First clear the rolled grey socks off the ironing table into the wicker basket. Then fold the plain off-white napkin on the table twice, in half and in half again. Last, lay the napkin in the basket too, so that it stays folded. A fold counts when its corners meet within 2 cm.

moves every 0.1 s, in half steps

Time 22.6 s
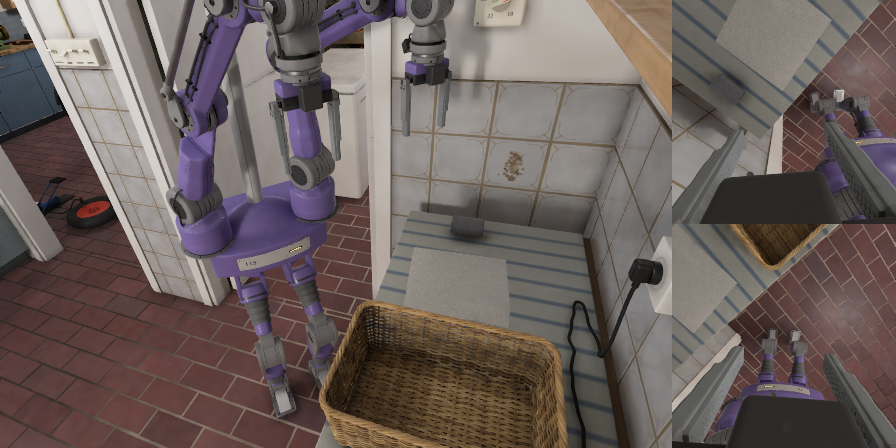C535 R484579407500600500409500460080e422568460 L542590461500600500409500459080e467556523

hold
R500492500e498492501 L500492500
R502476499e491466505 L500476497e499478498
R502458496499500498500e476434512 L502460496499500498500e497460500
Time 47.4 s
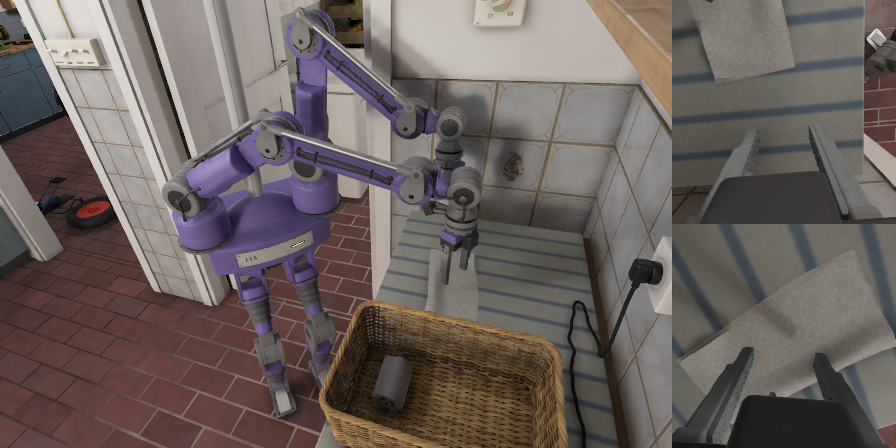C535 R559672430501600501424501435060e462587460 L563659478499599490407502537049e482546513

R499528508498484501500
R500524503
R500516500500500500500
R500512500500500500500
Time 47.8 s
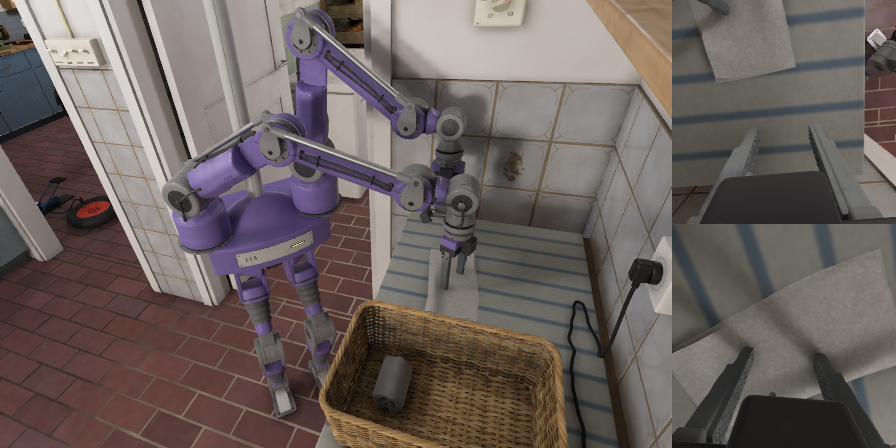C535 R559677431500600500429500430060e463589460 L563659478499599490407502537049e482546513

R500506500500494500500
R500502500500484500500
R501502502500470500500
R501502502500458500500
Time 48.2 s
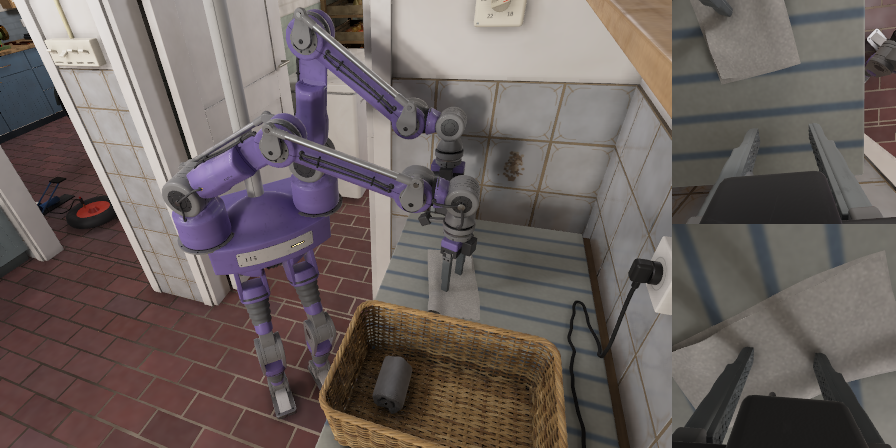C535 R559678431500600500435500424060e463589460 L563659478499599490407502537049e482546513

R500502503500446500500
R500502503500438500500
R500502503500434500500
R500502503500432500500
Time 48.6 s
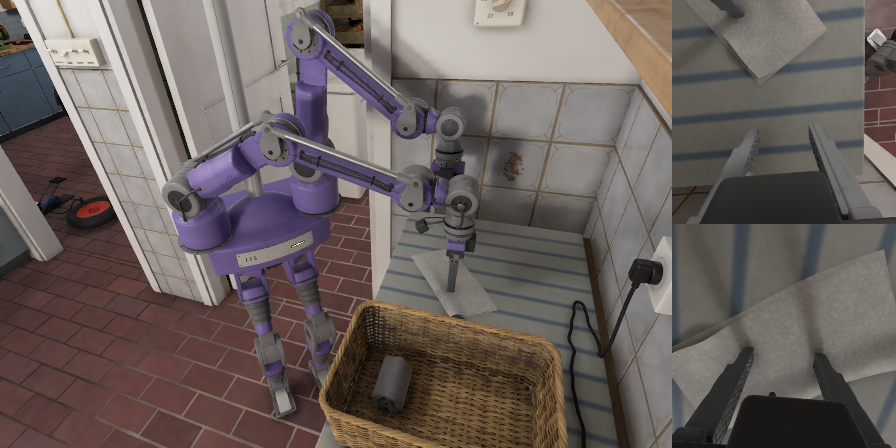C535 R559678432500600500476500403060e463589460 L563659478499599490407502537049e482546513

R498502504500432500500
R498502504500434500500
R498502501500434500500
R498502501500434500500
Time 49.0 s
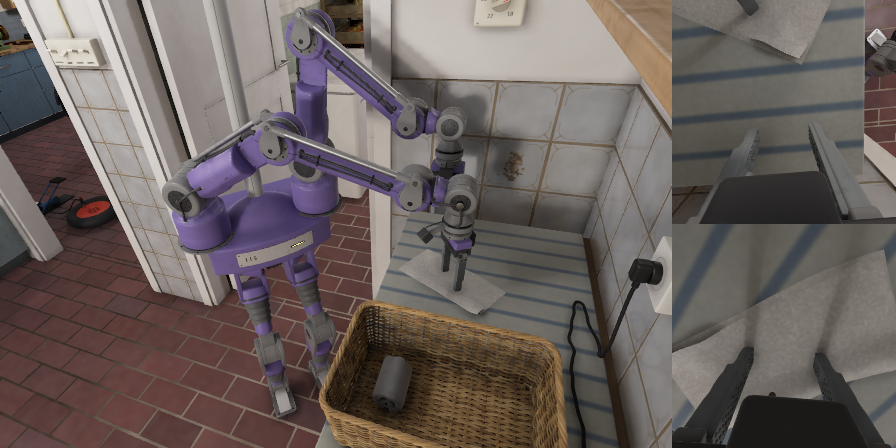C535 R558678433500600500525500403060e463588461 L563659478499599490407502537049e482546513

R498502501500440500500
R500502503500450500500
R500502503500464500500
R498500501500476500500
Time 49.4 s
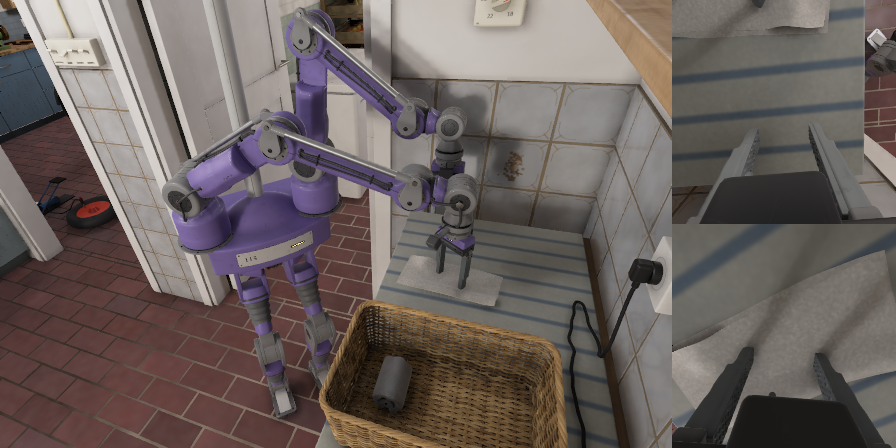C535 R558678433500600500558500418060e463588461 L563659478499599490407502537049e482546513

R500494500500488500500
R499484498500496500497 L499500498
R492472499502496499500 L492502494
R482466500502490499500 L484504484
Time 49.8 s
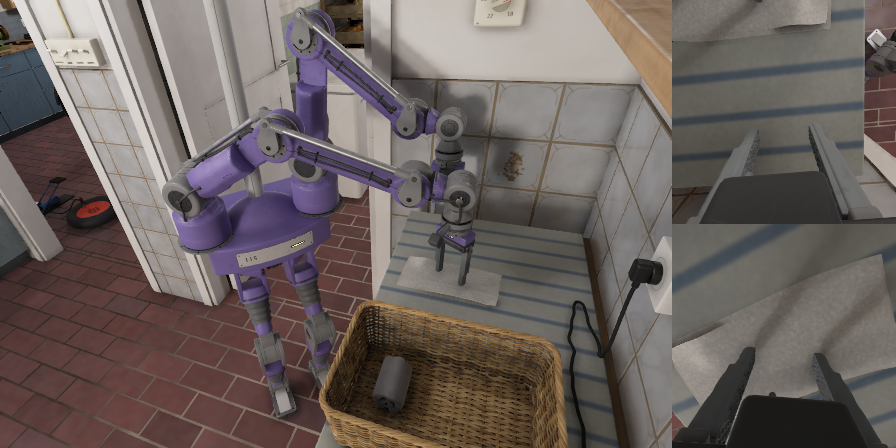C535 R558675433500600501563500422057e461586461 L562659477499599490407502537049e482546513

R462466501503480497500 L473508473
R443470500505470496495 L459512463
R425478500505462493500 L448514452
R413486502506456492497 L441516445
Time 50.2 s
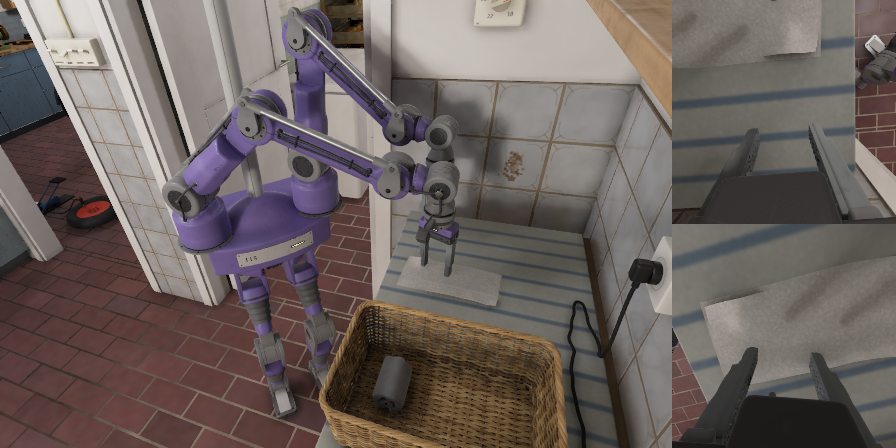C535 R546668433503600504578500437052e451573461 L554661470499599490407503537049e479545513

R416490502505458493500 L440518443
R429492502506464495500 L440518443
R450494499505474496500 L447516448
R469498500502484499500 L456514456
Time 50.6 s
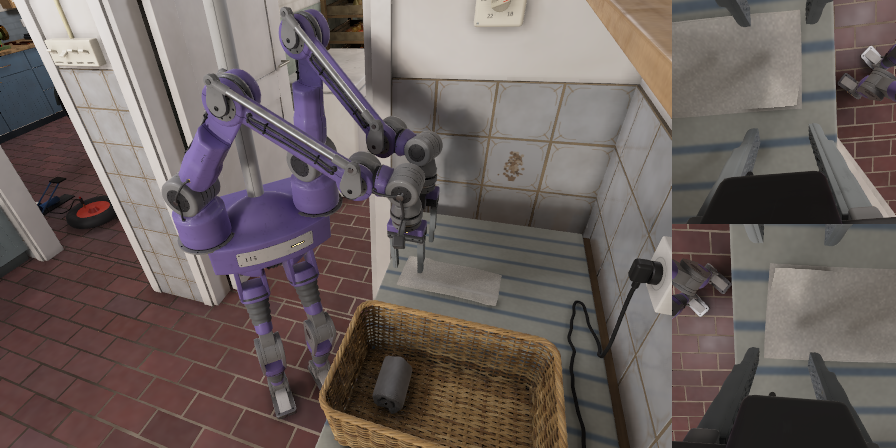C535 R531667434506599509591498460049e440563462 L542665458499600490407503537049e478545513

R484500500500492500500 L469508469
R496500501 L479506481
hold
L497500497
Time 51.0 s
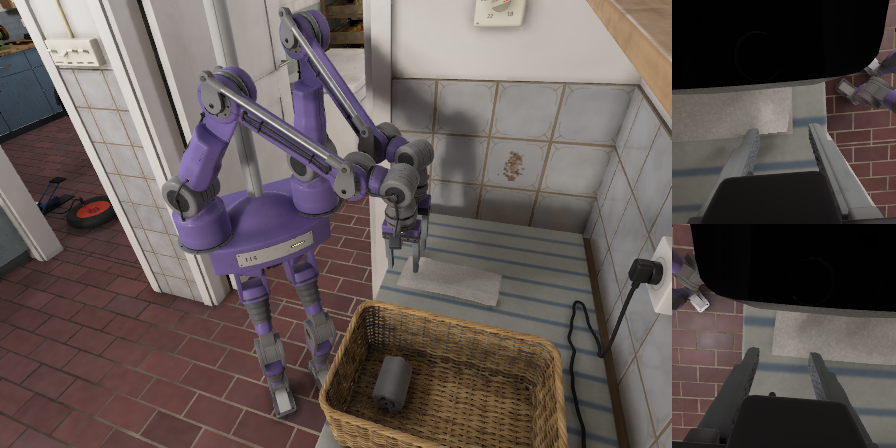C535 R529667434506599509593497463049e439562462 L537667453499600490407503537049e478545512

hold
L500500500
hold
R500506500 L500506500
R498514501 L502514499
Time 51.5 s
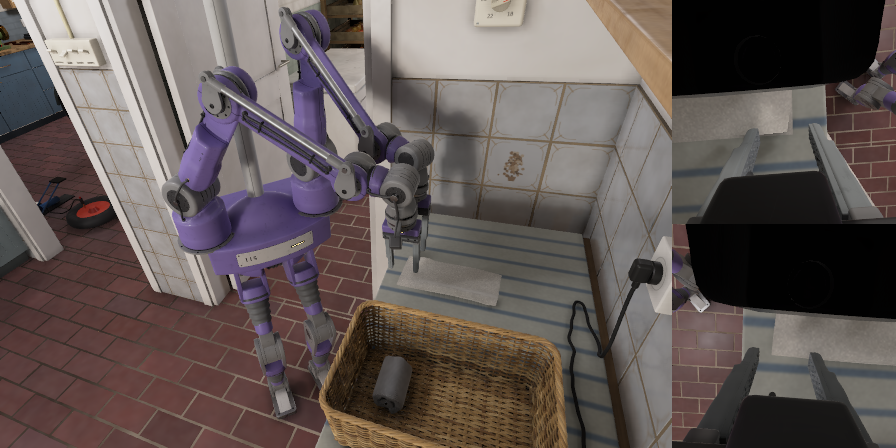C535 R529667434506599509593498463049e439562462 L537667453499599490407502537049e479545512

R498524501 L502524499
R498532501 L503532500
R498536504 L503536500
R498536504 L502536499
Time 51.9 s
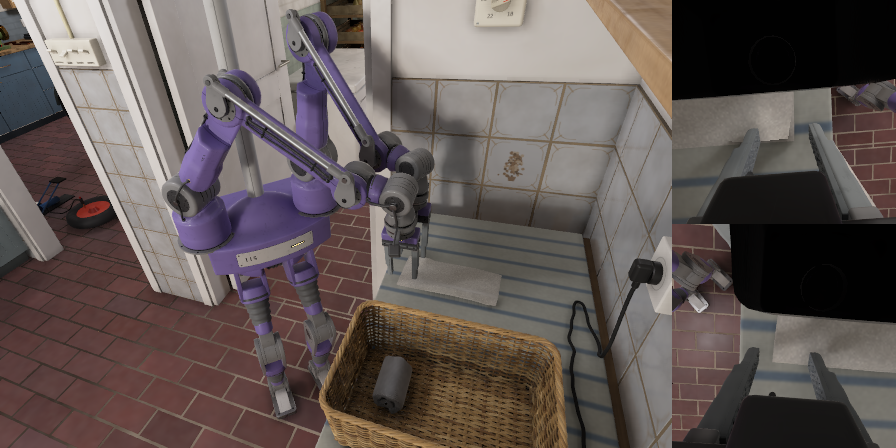C535 R529673434506599509593498463049e441564461 L537673453499599490407502537049e484546508

R498530501 L502530499
R500522500 L500520500
R500512500 L500512500
R500506500500500500489 L500506500500502500489
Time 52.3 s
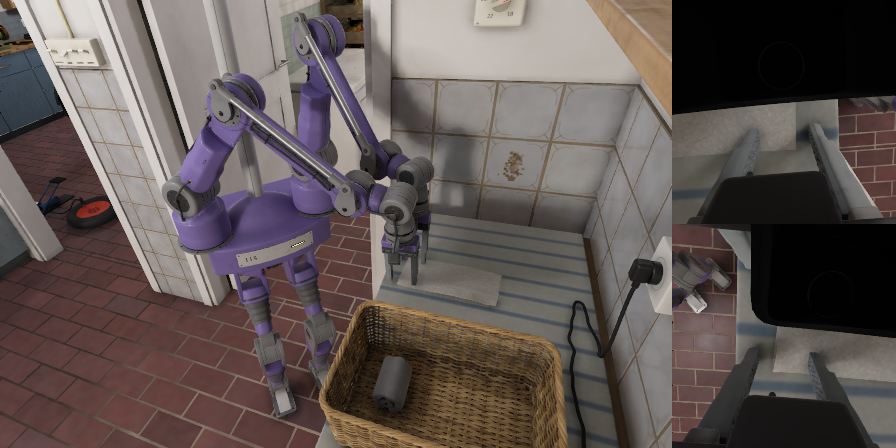C535 R529678434506599509593498463050e443566460 L537678453499599490407503537049e487548504

R504506499 L504506499
R509506498500500500480 L510506497500500500480
R512506495 L512506495
R512506495501500502489 L512506495501500502490
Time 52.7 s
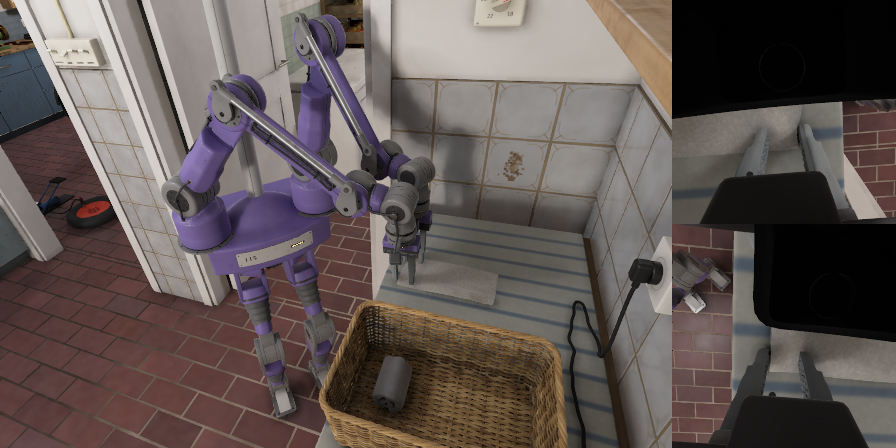C535 R530678434507599509593497463030e444567460 L539678452499599490407503537029e488548504

R513506494 L513506494
R513506494500500500490 L513508494498500501490
R512506493 L513508494
R512508493500502500495 L512508495500500500495
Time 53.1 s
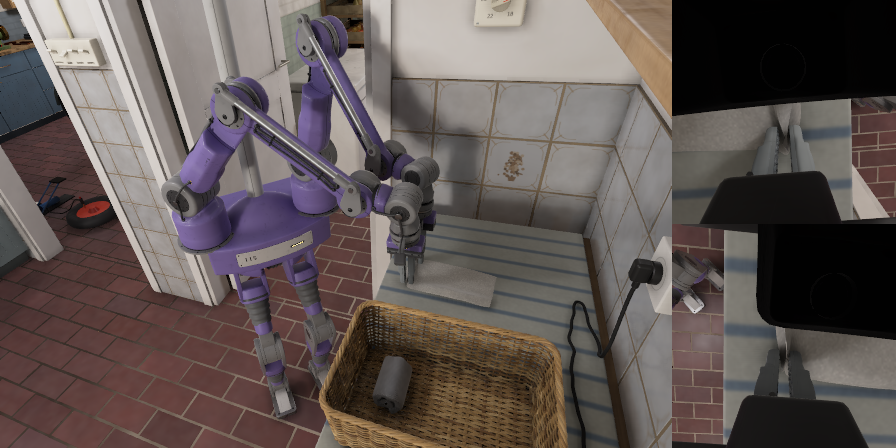C535 R532678433507599509593497463009e445568460 L541678451499599489407503537010e489548503

R514508491 L513508494502500499495
R512508493 L513508494
R509508492
L507508496
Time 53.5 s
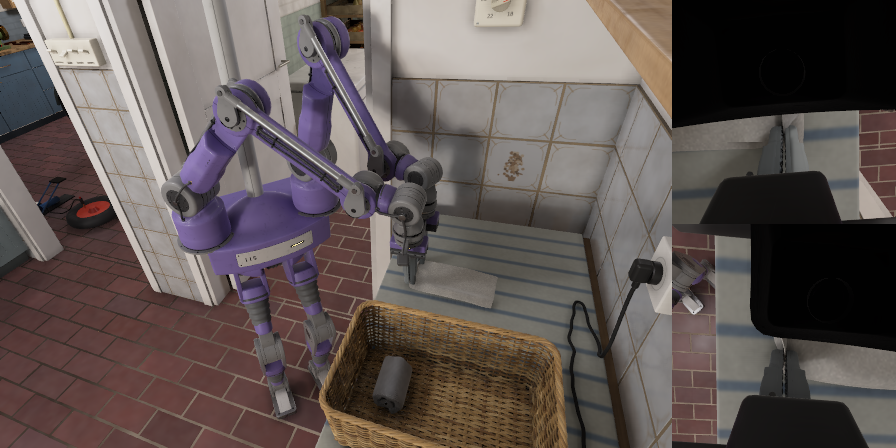C535 R534678433507599509593497462002e446569459 L542678451499599490407503537002e490549502

hold
hold
L504508499
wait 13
R500506497 L500506500
R496502498 L497504503
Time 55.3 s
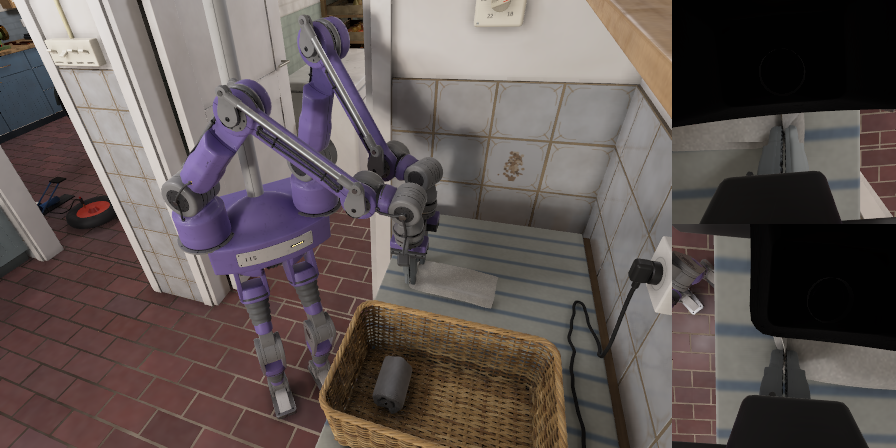C535 R534678433507599509593497462002e446569459 L542678451499599490407503537002e490549502

R484498503 L485500507
R469496510 L470496511
R454494517 L453494518
R444494523 L444494523
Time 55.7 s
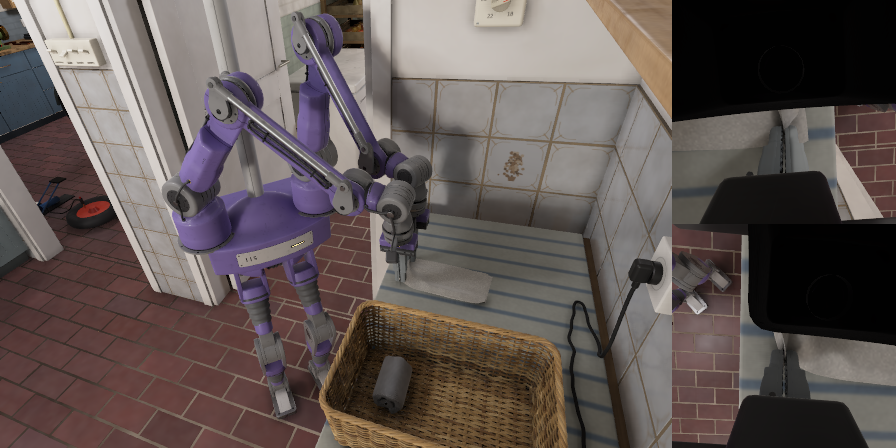C535 R526677435507599509593497462002e442565461 L535677453499599490407503537002e486547505

R442496524 L442496524
R447498520 L448500522
R462500516 L462500516
R476498509 L476498509
